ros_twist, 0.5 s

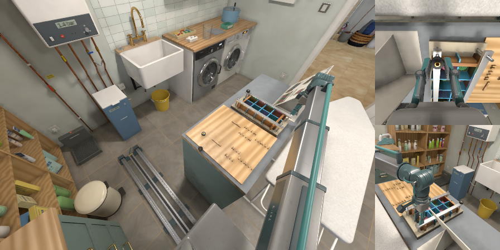R 935 200 970, 0 0 -100, -100 -4 0, 29. Base. Camera 6 225 1613, 42 45 -79, 73 -68 0

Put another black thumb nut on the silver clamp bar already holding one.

twist: {linear: {x: 0.000, y: 0.003, z: -0.013}, angular: {x: 0.01, y: -0.01, z: 0.02}}
gripper: {position: 0.000}
cmd_vel: {linear: {x: 0.000, y: 0.000}, angular: {z: 0.000}}
